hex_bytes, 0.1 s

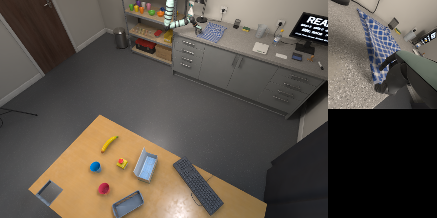R 475 1349 2308, 5 99 -11, 97 -3 24, 24, tips 15 20 125, 23 74 126, 5 44 74, -11 40 67, -27 38 60. Base. Camera 1442, 0 80 59, 100 0 0

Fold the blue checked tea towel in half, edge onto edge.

80C802820808808807BFB800800800800800800800800800800800800800800800800800800
